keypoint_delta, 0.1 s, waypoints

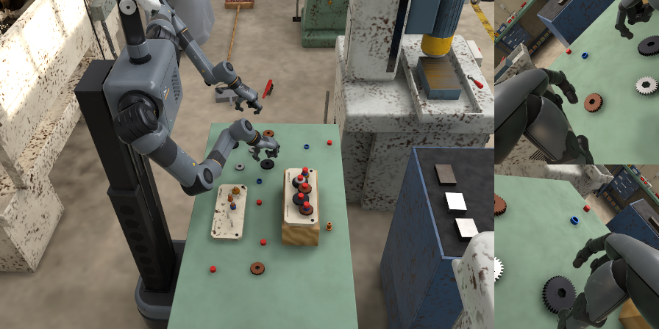R 17 1307 1375, 0 100 0, 96 0 28, 41, tips 17 6 119, 27 84 120, 6 43 75, -13 40 67. L -56 1244 1604, 0 100 0, -97 0 24, 30, tips 17 -14 108, 27 -78 109, 6 -44 75, -13 -40 66. Base. Camera 1358, -4 70 71, 100 5 0

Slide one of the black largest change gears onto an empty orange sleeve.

R502517499499500488499500513t500500501i500503501m500500498r500500500 L500500501495500499504500497t500500500i500500500m500499498r500500499 B500500499
